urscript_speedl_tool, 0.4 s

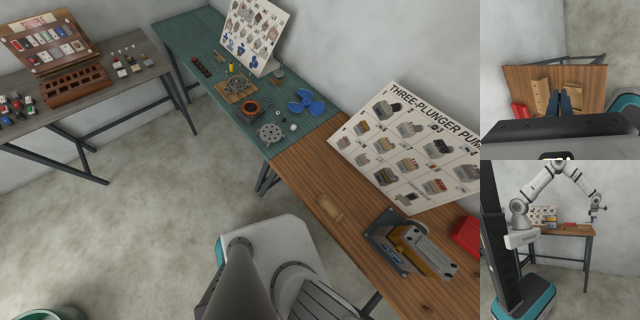R 751 565 -443, 41 86 30, -70 51 -50, 4. Base. Head 74 66. Camera 1463, 0 91 41, 100 0 0

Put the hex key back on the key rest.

speedl(in_tool([-0.007, 0.036, 0.054, -0.02, -0.40, -0.11]), a=5)
rq_move(254)
set_base([0.001, 0.000, 0.000])
set_head([0.00, 0.00])
